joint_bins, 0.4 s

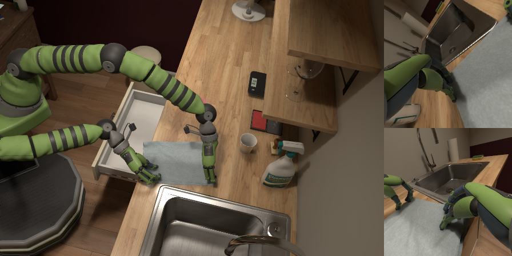R joints -33 107 69 48 29 -65 -42, 602 512 930, 31 64 -71, 93 -36 9, 32, tips 15 18 147, 23 64 143, 6 65 144. L joints 34 51 -14 55 42 44 -110, 714 705 930, 17 26 -95, -82 57 2, 32, tips 15 -17 147, 23 -64 143, 6 -64 144. Torso joints 523. Camera 1200 160 2098, -48 40 -79, 54 84 10

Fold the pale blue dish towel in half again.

138 124 125 150 126 118 134 69 128 128 128 128 128 128 128 127 127 128 128 128 128 128 128 128 66 127 129 129 128 129 129 128 128 128 128
